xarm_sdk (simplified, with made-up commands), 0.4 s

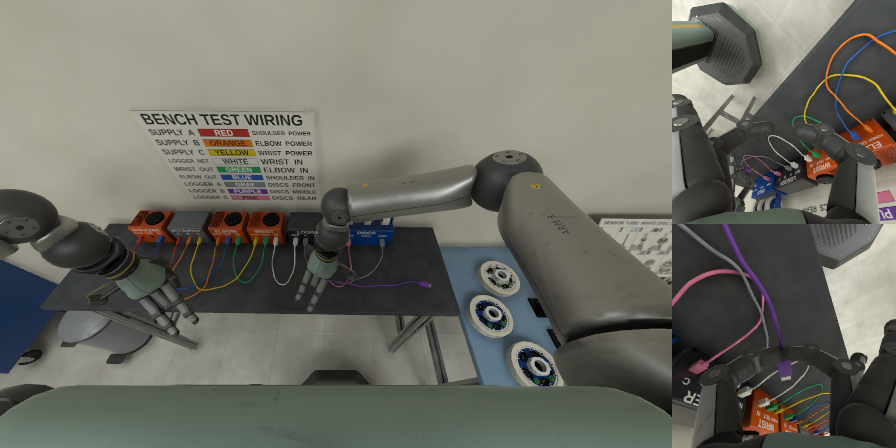R 432 51 72, 3 18 -98, -90 43 5, 0, tips 0 -11 128, 23 103 128, 0 6 130, -23 88 140. L 347 389 163, 5 -17 -98, 82 56 -6, 19, tips 0 19 129, 23 -101 131, 0 -17 130, -23 -102 129. Base. Head 0 51. Camera 130 3 702, 63 0 -78, 0 -100 0
right.set_servo_cartesian([432.0, 51.2, 71.6, 176.9, 9.8, -116.1])
right.set_gripper_position(0)
right.move_thumb(0.0, -10.6, 127.8)
right.move_index(23.0, 103.5, 127.9)
right.move_middle(0.0, 6.1, 129.8)
right.move_ring(-23.0, 88.2, 140.5)
left.set_servo_cartesian([347.3, 389.5, 162.7, -176.8, 9.9, 124.9])
left.set_gripper_position(126)
left.move_thumb(0.0, 19.0, 128.8)
left.move_index(23.0, -100.7, 130.9)
left.move_middle(0.0, -17.3, 130.5)
left.move_ring(-23.0, -102.2, 129.1)
base.move(0.0, 0.0, 0.0)
head.move(0.1, 51.0)

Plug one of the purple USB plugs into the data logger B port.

right.set_servo_cartesian([451.5, 56.3, 72.6, 176.7, 9.9, -132.6])
right.move_thumb(0.0, -2.9, 123.3)
right.move_index(23.0, 103.5, 127.8)
right.move_middle(0.0, -6.9, 121.3)
right.move_ring(-23.0, 92.8, 136.5)
left.set_servo_cartesian([347.2, 389.5, 162.6, -176.8, 9.9, 124.9])
left.set_gripper_position(128)
left.move_thumb(0.0, 19.6, 129.3)
left.move_index(23.0, -103.3, 128.4)
left.move_middle(0.0, -17.1, 130.6)
left.move_ring(-23.0, -102.3, 129.1)
base.move(0.0, -0.1, 0.0)
head.move(0.2, 50.9)
